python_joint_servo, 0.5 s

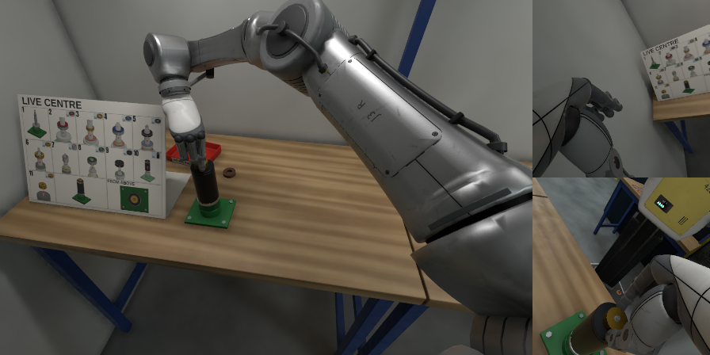R joints 106 22 -126 43 -22 106 26, 635 -45 187, 0 -1 -100, -100 0 0, 15, tips 15 29 134, 16 73 136, 7 47 80, -11 43 71. L joints 18 108 29 104 106 -94 26, 460 523 501, 0 0 -100, -100 0 0, 104, tips 9 10 133, 25 -112 135, 7 -113 135, -11 -113 131. Torso joints 711. Base. Head -20 41. Camera 134 -26 557, 70 -26 -66, -34 -94 0
right.servo_j([1.857, 0.388, -2.200, 0.758, -0.387, 1.845, 0.445])
right.gripper.move(0.015)
right.move_thumb(0.015, 0.029, 0.134)
right.move_index(0.016, 0.073, 0.136)
right.move_middle(0.007, 0.047, 0.080)
right.move_ring(-0.011, 0.043, 0.071)
left.servo_j([0.312, 1.879, 0.500, 1.816, 1.843, -1.645, 0.460])
left.gripper.move(0.104)
left.move_thumb(0.009, 0.010, 0.133)
left.move_index(0.025, -0.112, 0.135)
left.move_middle(0.007, -0.113, 0.135)
left.move_ring(-0.011, -0.113, 0.131)
torso.move(0.711)
base.move(0.000, 0.000, 0.000)
head.move(-0.351, 0.724)

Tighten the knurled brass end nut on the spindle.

right.servo_j([1.850, 0.424, -2.186, 0.796, -0.347, 1.793, 0.549])
right.gripper.move(0.000)
right.move_thumb(0.019, 0.068, 0.118)
right.move_index(0.022, 0.036, 0.119)
right.move_middle(0.007, 0.047, 0.073)
right.move_ring(-0.011, 0.043, 0.065)
left.servo_j([0.312, 1.880, 0.499, 1.817, 1.844, -1.644, 0.461])
